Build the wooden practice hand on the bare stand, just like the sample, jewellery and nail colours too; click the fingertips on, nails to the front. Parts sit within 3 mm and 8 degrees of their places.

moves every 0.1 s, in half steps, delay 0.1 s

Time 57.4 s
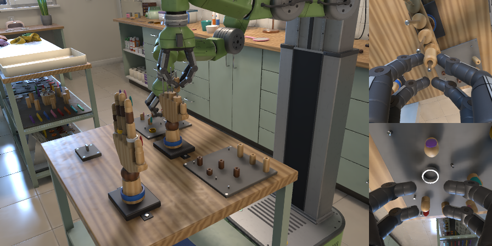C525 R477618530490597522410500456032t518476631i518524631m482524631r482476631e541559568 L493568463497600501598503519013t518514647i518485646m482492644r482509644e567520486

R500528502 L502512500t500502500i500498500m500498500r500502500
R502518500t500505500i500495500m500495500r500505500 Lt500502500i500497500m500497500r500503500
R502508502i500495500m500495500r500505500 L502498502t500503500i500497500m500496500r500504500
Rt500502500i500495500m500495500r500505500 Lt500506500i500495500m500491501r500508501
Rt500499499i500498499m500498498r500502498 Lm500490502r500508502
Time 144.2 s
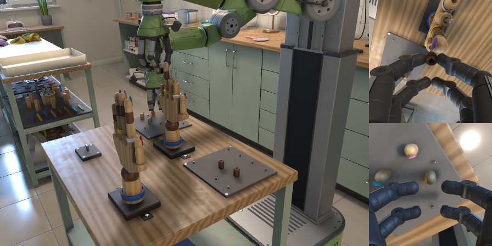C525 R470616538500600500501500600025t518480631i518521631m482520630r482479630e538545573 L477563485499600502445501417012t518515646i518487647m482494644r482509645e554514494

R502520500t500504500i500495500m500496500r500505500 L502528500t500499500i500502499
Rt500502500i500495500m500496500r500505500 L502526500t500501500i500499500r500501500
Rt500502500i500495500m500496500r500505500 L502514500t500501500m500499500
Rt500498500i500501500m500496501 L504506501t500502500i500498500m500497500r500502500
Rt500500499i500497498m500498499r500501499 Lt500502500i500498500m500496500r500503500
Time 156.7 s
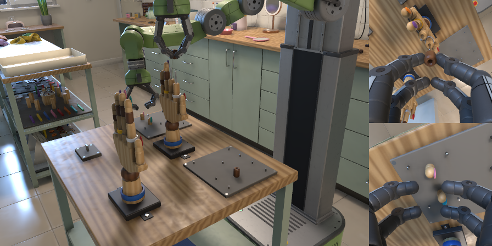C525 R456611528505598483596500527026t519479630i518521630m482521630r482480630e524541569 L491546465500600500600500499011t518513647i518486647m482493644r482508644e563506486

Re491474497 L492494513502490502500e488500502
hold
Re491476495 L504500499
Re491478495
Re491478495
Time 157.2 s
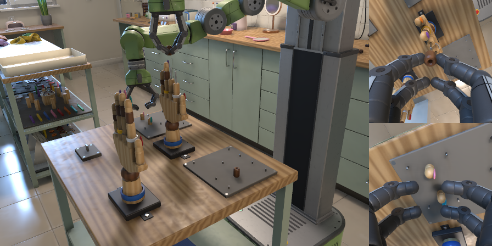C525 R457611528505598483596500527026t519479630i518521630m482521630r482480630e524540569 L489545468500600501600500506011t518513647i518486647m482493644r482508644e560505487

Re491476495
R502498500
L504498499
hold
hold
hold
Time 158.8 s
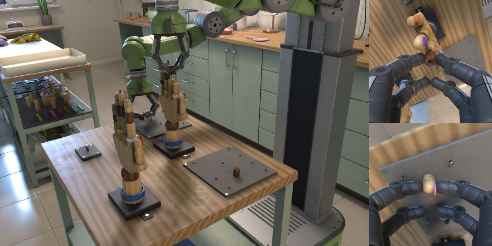C525 R457620527505598483596500528014t519485631i518514631m482514630r482487630e523543568 L489559468500600499600500506012t518513647i518486647m482493644r482508644e562515487

Rt500500499 L502514502t500501500i500499500m500498500r500502500
Rt500504499i500495499m500497499r500503499 L502504502t500502499i500498499m500497500r500503500
Lt500502499i500497499m500497500r500503500
R502494500 Lt500506500i500494500m500493501r500507501
R504476499i500496498 Li500495500m500491501r500508501
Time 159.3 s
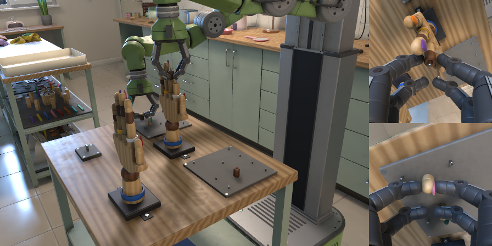C525 R457620527505598483596500528013t519484630i518512631m482511629r482489629e523543568 L489562468500600499600500506017t518516646i518483646m482490644r482511644e562517488

R505452493500498500500 Lm500492502r500507502
R515422479500494500500 Li500499500m500494501r500505501
R525398464500490500500 L504494499m500496501r500503501
R531386453500488500500 L507472495
R533386448502488498500 L516448485
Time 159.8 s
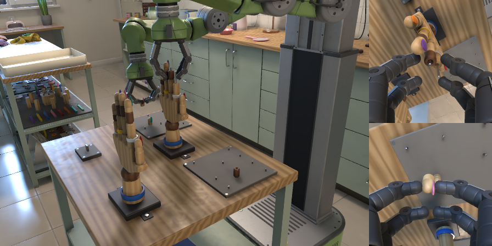C525 R460601522505598483594500533012t519484631i518512631m482510629r482490629e526539568 L489561468500600499600500506026t518521647i518479646m482480646r482520646e562517487

R533384448502486498500 L539438462
R533384448500486498500 L563450438
R534384446500486498500 L574502428r500501500e543518475
R536386446500486500500 L572556430e541556479
R539392439500486500500 L565588437e540572482
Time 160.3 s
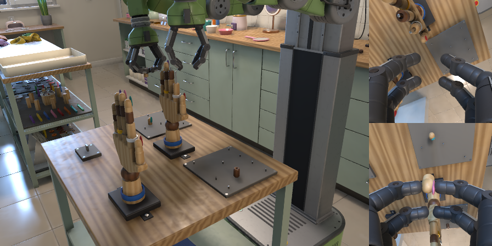C525 R469570507508598484589500545012t519484631i518512631m482510629r482490629e526526561 L502554454499600499600501506026t518521647i518479646m482479646r482520646e569513483

R542402431500486498500 L556598443
R548426418500484498500 L553602447
R556448404500484498500 L555602447
R563474397500486500500 L555602447
R563490397500488500500 L555602449
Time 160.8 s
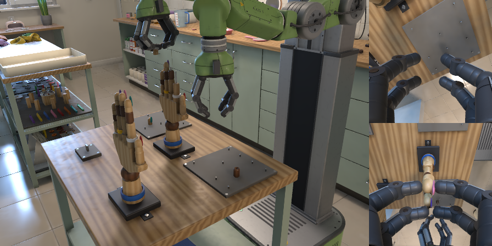C525 R482549485510598486582499557012t519484631i518512630m482510629r482490629e525512549 L517582438500600500600500506026t518521647i518479647m482479646r482521646e580532480

R550498417500490500500 L553602449
R536498444498492500500 L550598454
R518500475 L536580468498498500500
L520558483
R499498506 L507528495498500500500
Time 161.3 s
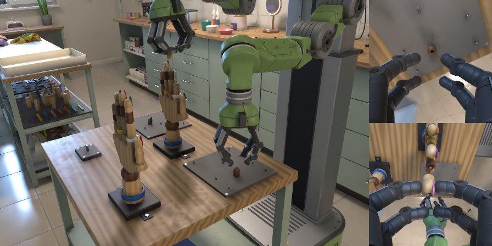C525 R492549467511599487578499563012t519484631i518512630m482510629r482490629e527510537 L529608425500600500600500507026t518521647i518479647m482479646r482521646e587545478

L502506502
hold
hold
hold
hold
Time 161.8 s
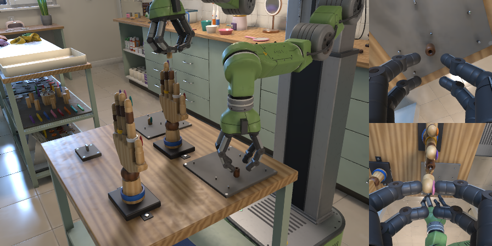C525 R492549468511599487578500563012t519484631i518512630m482510629r482490629e527510537 L530610425500600500600500507026t518521647i518479647m482479646r482521646e587546477

R501500504
L499498504
hold
R501498504
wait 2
Rt500506496i500492496m500495497r500505497
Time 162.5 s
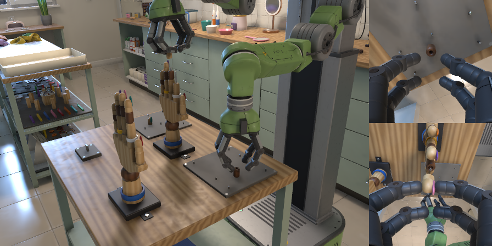C525 R491549468511599487578500563012t519484631i518512630m482510629r482490629e527510537 L530610425500600500600500507026t518521647i518479647m482479646r482521646e587546477

Rt500511493i500485491m500489493r500511493
Rt500514492i500480488m500485490r500515490
Rm500488493r500512493
Rt499515492i500479488m500487493r500513493
Ri500478486m500487492
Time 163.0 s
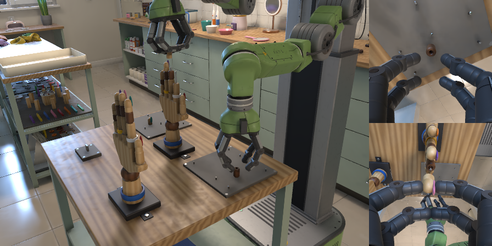C525 R491549468511599487578500563011t519485630i518512631m482506627r482494627e527510537 L530610425500600500600500507026t518521647i518479647m482479646r482521646e587546477

Ri500478486
hold
hold
R501510504500502502500 Le498486498
R503522506501504504500
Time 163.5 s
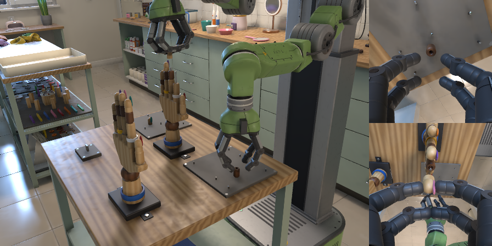C525 R491549468511599487578500562011t518485631i518512631m482506628r482494628e527510537 L530610425500600500600500507026t518521647i518479647m482479646r482521646e587546477

R503526506501504504500
R503526506502504502500
R503518504500502502500
R503514504
hold
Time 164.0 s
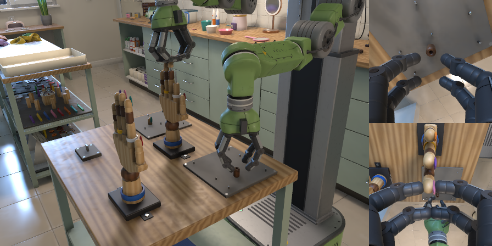C525 R492556469508599488580501560011t518485631i518512631m482506628r482494628e528515538 L530610425500600500600500507026t518521647i518479647m482479646r482521646e587545477

R501504504
R501508504
R501512504
R503516504 L500498502
R503520504 L500498502
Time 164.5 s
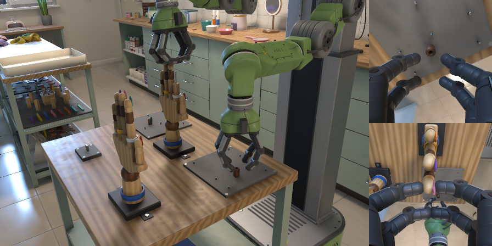C525 R492557469507599487580502560011t518485630i518512631m482506628r482494628e529516538 L530610425500600500600500507026t518521647i518479647m482479646r482521646e587545477

R501524506
R501524506
R503520504
hold
R503516506t501513494i499477485m500486491r500513491
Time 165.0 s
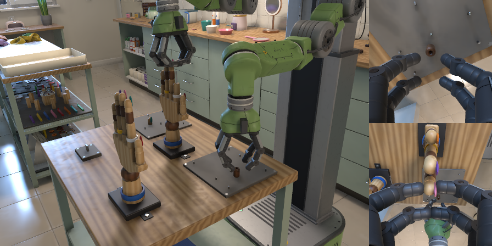C525 R492559469507599487580503560011t518486629i518513631m482506628r482494628e529518539 L530610425500600500600500507026t518521647i518479647m482479646r482521646e587545477

hold
hold
hold
hold
R501506504
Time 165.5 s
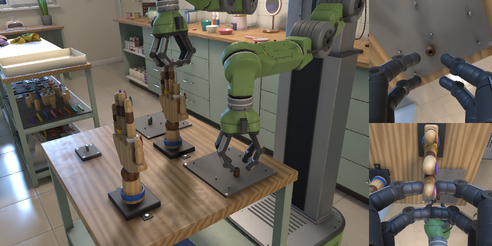C525 R492559469507599487580502560010t519486629i518512630m482506628r482494628e529518539 L530610425500600500600500507026t518521647i518479647m482479646r482521646e587545477

R501500504t500510496i499482490m500490494r500510494
R500498502t500503498i500493497m500496498r500504498
Rt500500499i500499500m500501500r500499500
R503498504t500499499i500501500
Rt500499500i500502500m500502500r500498500
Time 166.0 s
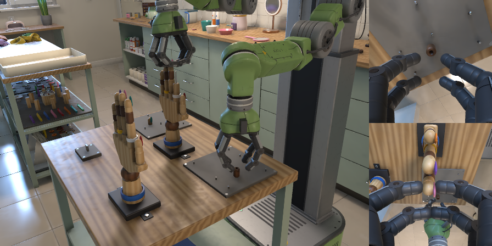C525 R492559469508599488580501560013t519484629i518513631m482507628r482493628e529517539 L530610425500600500600500507026t518521647i518479647m482479646r482521646e587545477

Rt500498500i500502500m500502500r500497500
Rt500494501i500506499m500508500r500492500
Rt500491502i500508499m500511501r500489501
Rt499495501i500506500m500510502r500490502
Rt499500500i500503500m500507502r500493502
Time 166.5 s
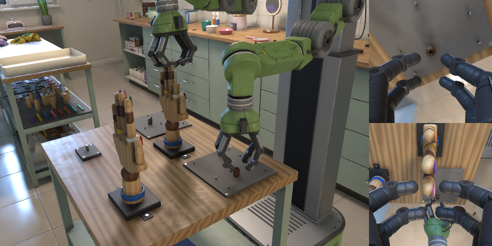C525 R492559469508599487580501560027t519477631i518520630m482516628r482484628e529517539 L530610425500600500600500507026t518521647i518479647m482479646r482521646e587545477

hold
R501494504t500502500m500502501r500498501 L500508502
R501486504 L501528504
R497472507500502500500 L503536504t500495500i500505500m500505500r500495500
R492456515500504500500 L500532502i500510500m500510500r500490500
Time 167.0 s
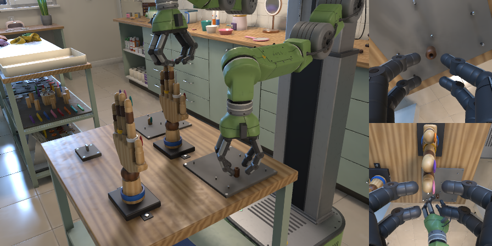C525 R492557469508599487580501560027t518479630i518521631m482521630r482479630e529517539 L530614425500600500600500507026t518521647i518479647m482479646r482521646e587545477

R478456542502516500500 L500520502t500495500i500505500m500504500r500494500
R456472580504534501500 L501508504t500495500i500505500m500504500r500495500
R443498600507546503500 L503500504500500500500t500497499i500503499m500502499r500498499
R441532602508552501500 Lt500496498i500507497m500506498r500494498
R445566589508554501500 Lr500495498
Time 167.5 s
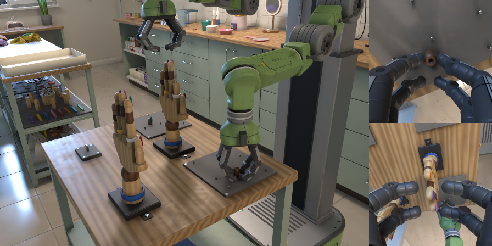C525 R481551486503599489593501536027t518479630i518521631m482521630r482479630e528514547 L530618425500600500600500507013t518514647i518486647m482487646r482513646e587547477

R454592572508550501500e499560535 L500500502t500496499i500507498m500505499r500495499e498498498
R462608558508548501500e500530516 Lt500495499e498502498
R469614551508546501500 Lr500499500
R471614549506546501500 L500486502
R471614549504546499500 L499468504
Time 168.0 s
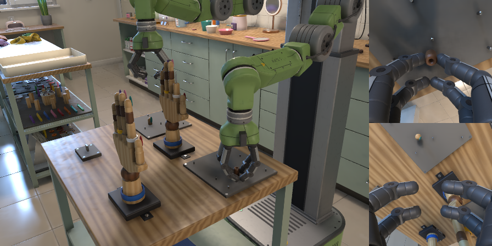C525 R470579504500600496599500490027t518479631i518521631m482521630r482479630e528526556 L530618425500600500600500507012t518514647i518486647m482492645r482507645e587547477

R471614549504544499500 L488444514
R473614549504542499500 L472422531
R478600540504534499500 L456410543
R486576526502524500500 L449406550
R492546513500514502500 L445404553
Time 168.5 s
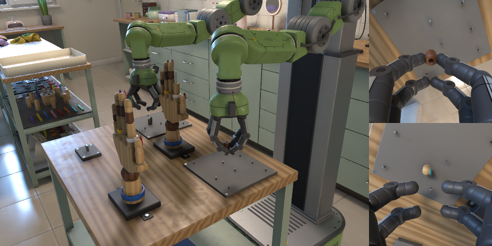C525 R462608516501600500589499454027t518479631i518521631m482521630r482479630e525540560 L522599432500600499600500507011t518514647i518486647m482492645r482508645e585542479

R499518504 L446406555
L446406555
L446404555
R502498502500500500500 L448404555
L448406555
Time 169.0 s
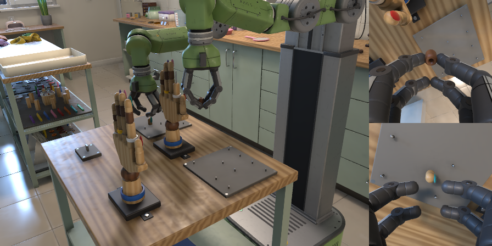C525 R462612517500600500587500450027t518479631i518521631m482521630r482479630e525543561 L507573447500600499600500507011t518514647i518486647m482492645r482508645e576528481

L446406555
L447408553e453436507
L456420545
L469440535
L483464521
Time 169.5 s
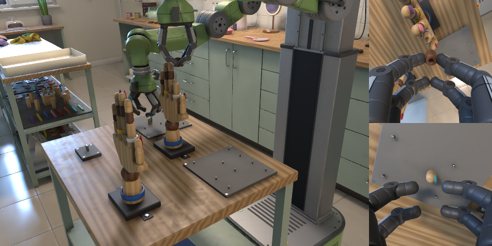C525 R461612517500600500587500450027t518479631i518521631m482521630r482479630e525542560 L493550461500600500600500507011t518514647i518486647m482492645r482508645e565510484

L493484509
hold
hold
hold
hold
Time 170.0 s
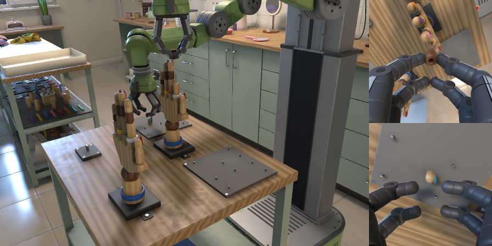C525 R462612517500600500587500450027t518479631i518521631m482521630r482479630e525542561 L491547463500600500600500507011t518514647i518486647m482492645r482508645e562506485

hold
R504498499 L506500499
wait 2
R502498500
hold
L502502500
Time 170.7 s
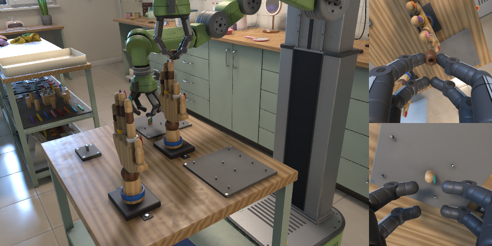C525 R462612517500600500587500450027t518479631i518521631m482521630r482479630e525542561 L492547462500600500600500507011t518514647i518486647m482492645r482508645e563506485

L504518501
R502502500 L504534501
R502518498500502500500 L504538501498500500500
R502536498500504502500t500503500i500497500m500497500r500503500 L504534499
R502538498t500505500i500492500m500495500r500505500 L504538501
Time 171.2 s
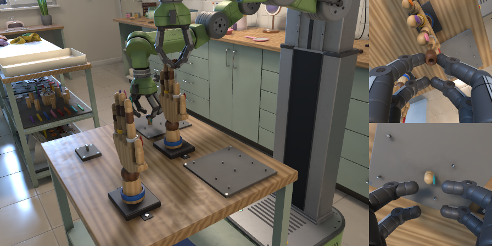C525 R462615516501600500586499449027t518479631i518521631m482521630r482479630e525543560 L492554462500600499600500507011t518514647i518486647m482492645r482508645e563510485

R502530500t500505500i500495500 L502538502t500497499i500505499
R502516502500500500500i500495500m500495500r500505500 L502536502t500499500i500502500
Rt500503500i500495500m500495500r500505500 L502528502t500501500i500499500m500499500r500501500
Rr500505500 L504516501t500501500m500498500r500502500
Rt500499499i500499499m500499499r500501499 Lt500502499i500498499m500497500r500503500
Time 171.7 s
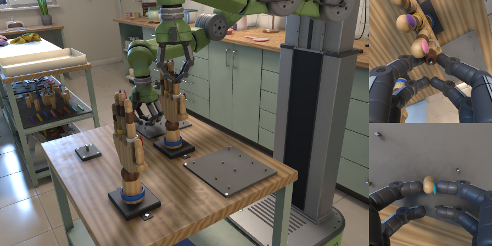C525 R462621516500600500586500449014t518484631i518514631m482513631r482486630e524544560 L492563462500600499600500507014t518515647i518485647m482492645r482508645e564517486

Rt500501498i500497497m500498498r500502498 L502500500t500503499i500497499m500497500r500503500
Lt500505500i500494500m500493501r500508501
R500498500t500503499i500496498m500497499r500503499 Lt500505500m500491501r500509501
R500494500i500496500 Lm500492501r500508501
R502474500 Lt500501500m500494501r500505501
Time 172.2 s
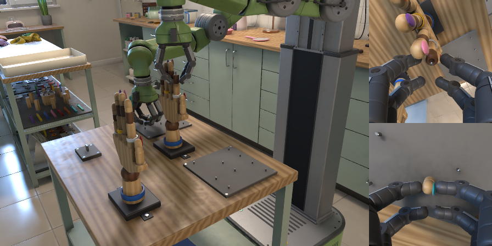C525 R462621516500600500586500449013t518484630i518513630m482511629r482490629e524544560 L492564462500600499600500507025t518520647i518480647m482484645r482517646e564517486

R502450502t500503499i500496499m500499500 L504494501r500503501
R502416502e502498502 L508472499
R504390499 L515448494500506500500
R507376493 L530438483500532500500
R510372484502496500500 L546444473500558500500
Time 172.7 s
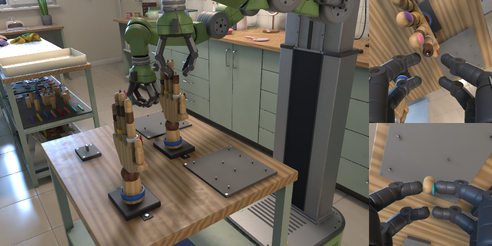C525 R462600516499600500586500448013t518484630i518513631m482509629r482491628e526543561 L494556461500600499600500501026t518521647i518479647m482480646r482520647e565515485

R525382464502478498500 L559484465500572500500
R538390442502460498500 L565524460502576500500
R547400426502450500500 L566562457502574500500
R550406419500448500500 L564586458500572500500e544566495
R552408419500450498500 L563594460500574498500e546562499
